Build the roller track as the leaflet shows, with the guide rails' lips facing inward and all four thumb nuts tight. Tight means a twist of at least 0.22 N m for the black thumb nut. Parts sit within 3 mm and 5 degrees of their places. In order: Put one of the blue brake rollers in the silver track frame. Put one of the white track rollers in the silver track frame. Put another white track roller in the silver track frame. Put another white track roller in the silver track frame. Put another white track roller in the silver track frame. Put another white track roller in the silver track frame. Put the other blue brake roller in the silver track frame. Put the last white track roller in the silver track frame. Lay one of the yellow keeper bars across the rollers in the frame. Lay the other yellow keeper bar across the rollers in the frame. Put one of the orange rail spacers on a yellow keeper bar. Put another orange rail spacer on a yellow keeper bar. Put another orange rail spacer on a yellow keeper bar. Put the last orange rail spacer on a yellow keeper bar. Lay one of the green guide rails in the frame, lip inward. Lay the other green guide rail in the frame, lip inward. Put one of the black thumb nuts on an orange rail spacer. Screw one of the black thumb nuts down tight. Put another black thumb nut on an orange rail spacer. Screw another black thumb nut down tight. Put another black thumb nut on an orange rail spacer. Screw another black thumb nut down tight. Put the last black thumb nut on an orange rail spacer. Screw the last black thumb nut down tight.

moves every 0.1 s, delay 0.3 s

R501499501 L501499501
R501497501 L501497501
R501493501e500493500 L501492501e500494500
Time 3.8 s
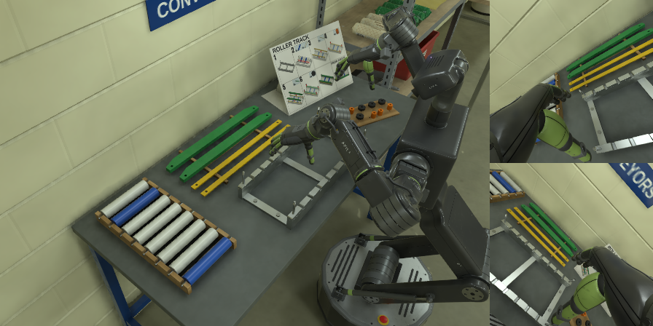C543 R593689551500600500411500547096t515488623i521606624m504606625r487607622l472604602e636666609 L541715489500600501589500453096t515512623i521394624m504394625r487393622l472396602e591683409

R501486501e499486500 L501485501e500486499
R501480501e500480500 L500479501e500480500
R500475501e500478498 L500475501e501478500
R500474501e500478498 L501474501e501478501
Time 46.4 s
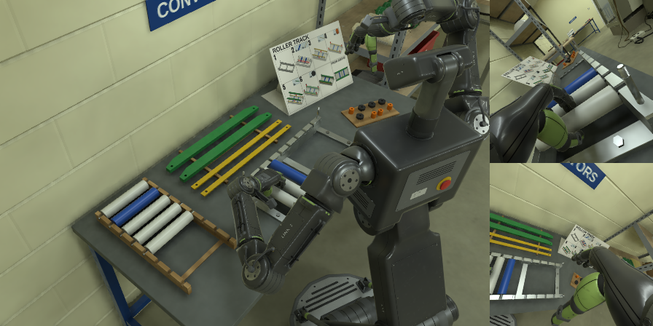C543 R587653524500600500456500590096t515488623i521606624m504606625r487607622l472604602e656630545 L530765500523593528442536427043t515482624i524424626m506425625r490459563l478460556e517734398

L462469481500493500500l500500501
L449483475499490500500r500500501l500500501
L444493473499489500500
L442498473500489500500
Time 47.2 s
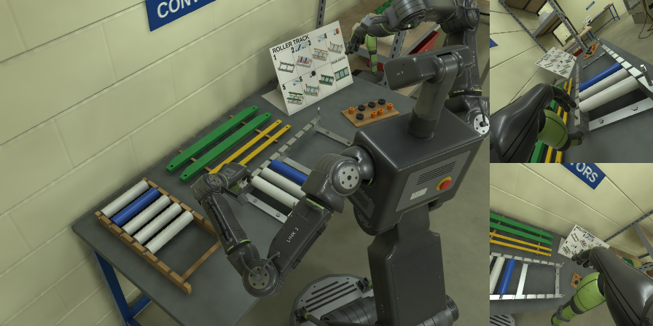C543 R587653524500600500456500590096t515488623i521606624m504606625r487607622l472604602e656630545 L493748482517593533459537416044t515482624i524424626m506424625r490460566l478460559e518729392

L444500473500490500500
L451500477499486500500
L464500482499480501500
L474500486499472501500
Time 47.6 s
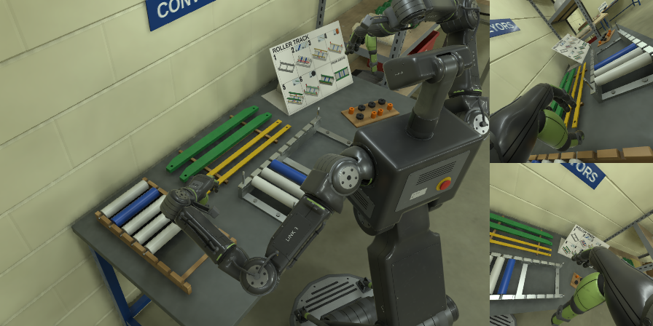C543 R587653524500600500456500590096t515488623i521606624m504606625r487607622l472604602e656629545 L468748470512593535473537411044t515482624i524424626m506424625r490460566l479461560e515725393

L480500489499464501500e526510483
L482501490499459501500e530508480
L484501490500457501500
L486502492500458501500
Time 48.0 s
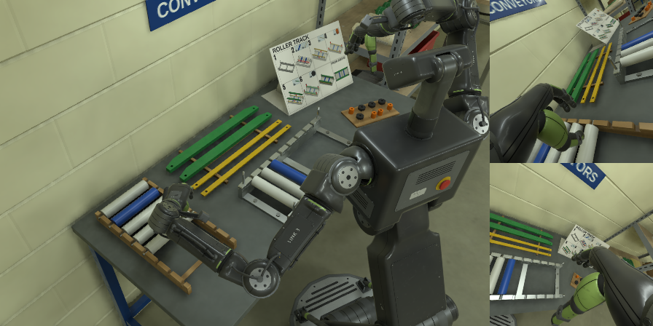C543 R587654524500600500456500590096t515488623i521606624m504606625r487607622l472604602e656630546 L457748465498594535507535407044t515482624i524424626m506424625r490460566l479461560e520727389

L489505495500461500500e520510496
L490509497501467501500
L490516497501478501500
L491525497500488501500
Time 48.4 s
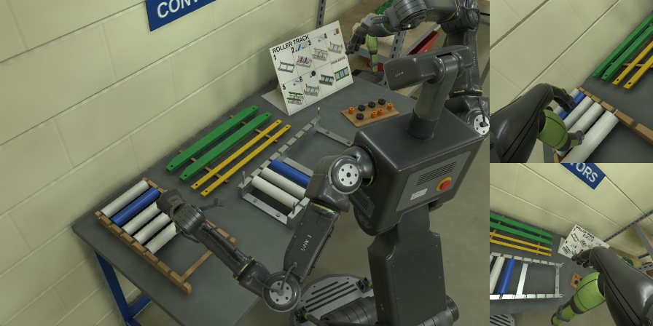C543 R587653523500600500456500590096t515488623i521606624m504606625r487607622l472604602e656630545 L450750461477594526563535431044t515482624i524424626m506424625r490460566l479461560e531730384

L495531497
L498531498
L500518499
hold
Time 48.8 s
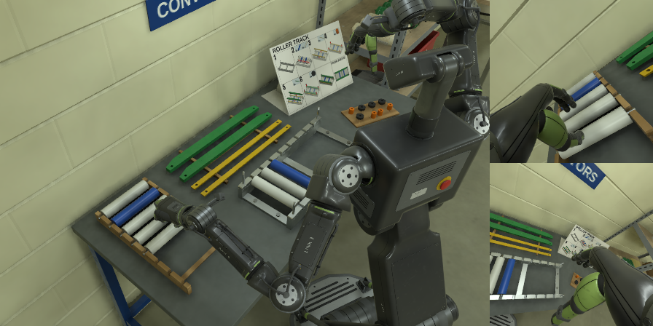C543 R587653524500600500456500590096t515488623i521606624m504606625r487607622l472604602e656629545 L446760459472593523573536442044t515482624i524424626m506424625r490460566l479461560e535737388

hold
hold
hold
L500507501
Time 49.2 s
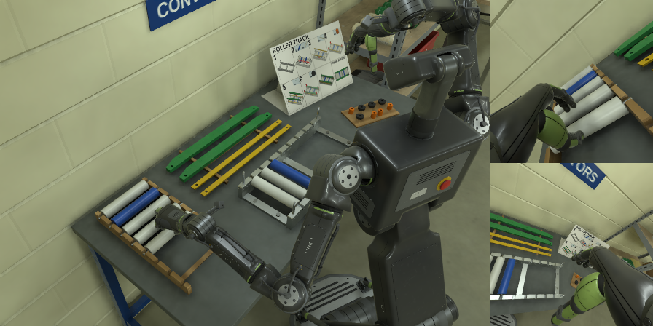C543 R587653524500600500456500590096t515488623i521606624m504606625r487607622l472604602e656629545 L446764459472593523573536442044t515482624i524424626m506424625r490460566l479461560e536739388

L499516503
L498518503
L498516502
L498514502
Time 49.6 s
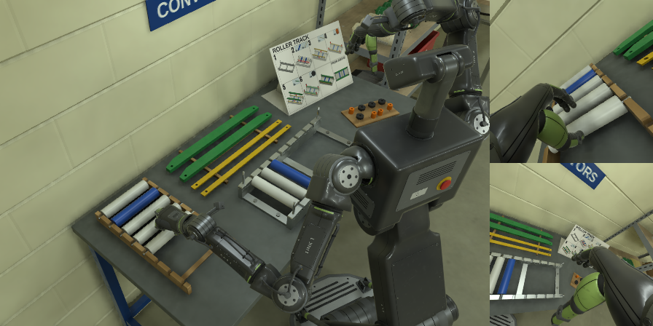C543 R587653524500600500456500590096t515488623i521606624m504606625r487607622l472604602e656629545 L445769460472593523573536442044t515482624i524424626m506424625r490460566l479461560e536740389

L499512502
L500507501
hold
hold
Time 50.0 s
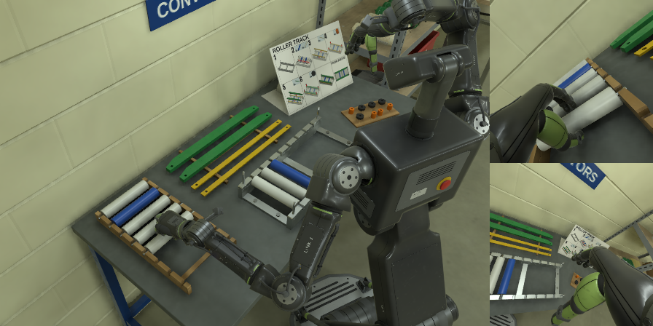C543 R587653524500600500456500590096t515488623i521606624m504606625r487607622l472604602e656629545 L444775460472593523573536442044t515482624i524424626m506424625r490460566l479461560e536741391

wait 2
Lt500495500i500506500m500505500
hold
Li500506500m500505500
Lt500496500i500501500m500505500
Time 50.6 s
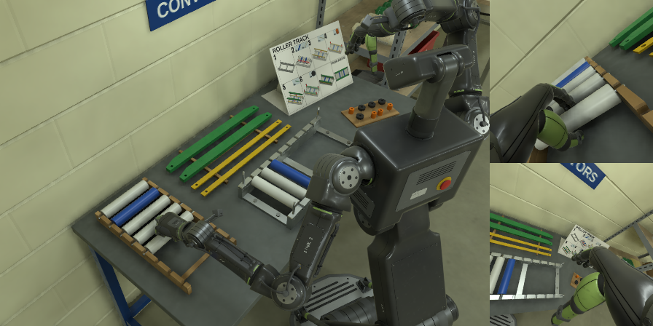C543 R587653524500600500456500590096t515488623i521606624m504606625r487607622l472604602e656629545 L444776460472593523573536442041t515481624i524425626m506425625r490460566l479461560e536741391

Li500503499m500502499
Lt501489498i499507498m500504498r500500498l500499498
Lt501482495i499510497m500508497r500500497l501500497
Lt502480495i499510498l501500497
Li499511498m500509498r500500497l501500497
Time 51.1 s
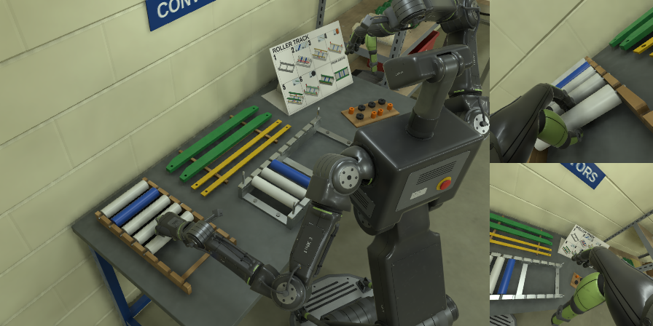C543 R587653524500600500456500590096t515488623i521606624m504606625r487607622l472604602e656629545 L444776461472593523573536442034t515478625i524429626m506429625r490460566l479461560e536741391

Lr500500497
Lr500500497l500500498
L501498500t501480495r500500497l500500498
L501496500
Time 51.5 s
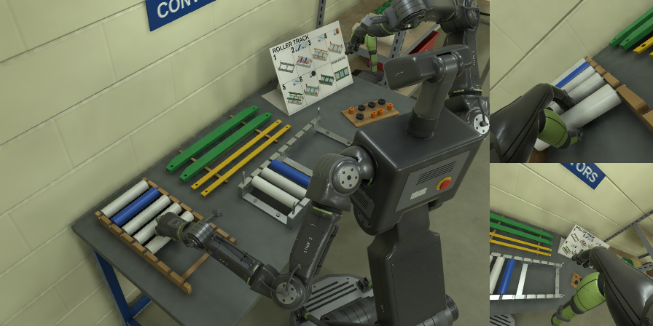C543 R587653524500600500456500590096t515488623i521606624m504606625r487607622l472604602e656629545 L444776460472593523573536442032t515477624i524430625m506430625r490460562l479461555e536741391

L501485500r500499497l500499498
L501472500500500500500
L502456500
L503447501t502480495r499499499l500499499
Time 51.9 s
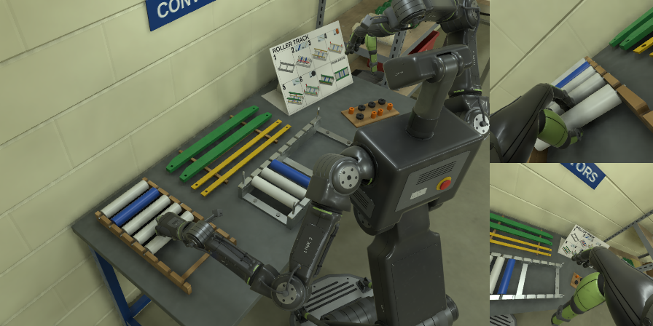C543 R587653524500600500456500590096t515488623i521606624m504606625r487607622l472604602e656630545 L444775460472593523573536442032t515477624i524431626m506430625r491460559l479461553e536741391

L507454504500501500500
L511466506500502499500
L513472507499502499500m499509497r500499499l500499499
L513474508499502500500
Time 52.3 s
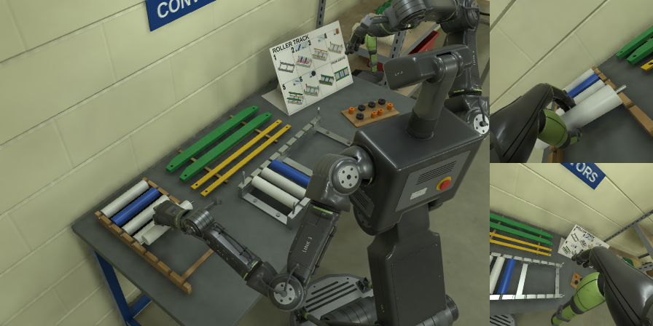C543 R587653524500600500456500590096t515488623i521606624m504606625r487607622l472604602e656629545 L445755461472593523573536441032t515477624i524431626m507430625r490458557l478459552e532736388

L508484505
L503494501
hold
L501498500
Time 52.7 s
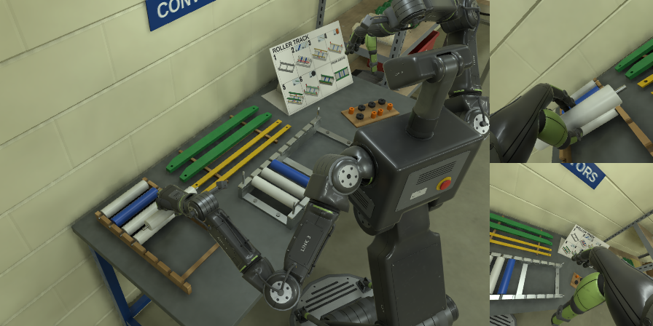C543 R587653524500600500456500590096t515488623i521606624m504606625r487607622l472604602e656630545 L450745464473594522571535439031t515477624i524431626m506430625r490458556l478458551e530734388

hold
Le501508506
Le503518515
Le505523520
Le504522523
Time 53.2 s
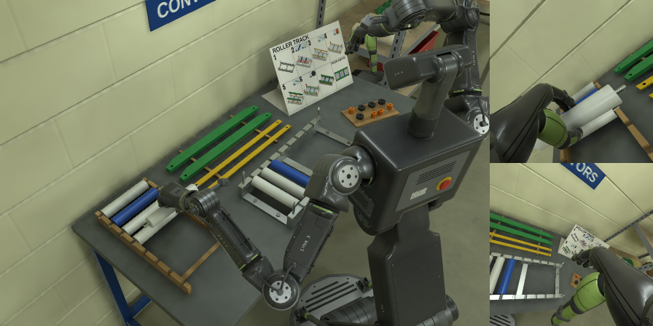C543 R587653524500600500456500590096t515488623i521606624m504606625r487607622l472604602e656630545 L449745464474594523571535439031t515477624i524431626m506430625r490458556l478458551e530735389

Le503518521
hold
hold
hold
